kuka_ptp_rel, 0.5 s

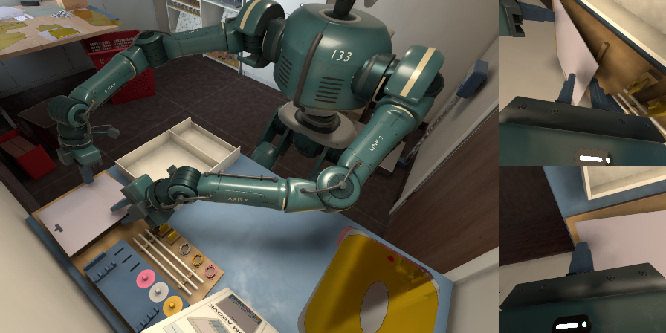R joints 74 47 -81 65 -102 72 -162, 599 -375 806, 20 0 -98, 0 100 0, 0. L joints 67 -2 -78 57 58 -36 73, 610 -178 844, 47 -64 -61, -1 69 -73, 28. Torso joints 331. Base. Camera 693 216 1371, -57 -36 -74, -61 79 8

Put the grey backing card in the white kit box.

R: GRIP(0.9)
L: GRIP(20.7)
